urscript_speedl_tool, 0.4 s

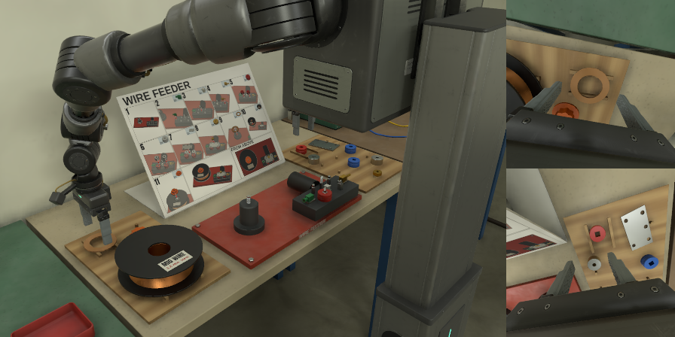R 164 615 1483, 0 100 0, 75 0 66, 62. L -399 673 980, 0 100 0, -66 0 75, 102. Base. Camera 731, -1 46 89, 100 1 0

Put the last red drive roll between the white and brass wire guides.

speedl(in_tool([0.062, 0.048, 0.126, 0.00, 0.00, 0.01]), a=5) # right
rq_move(112) # right
speedl(in_tool([0.000, 0.000, 0.000, 0.00, 0.00, 0.00]), a=5) # left
rq_move(19) # left
set_base([0.000, 0.000, 0.000])
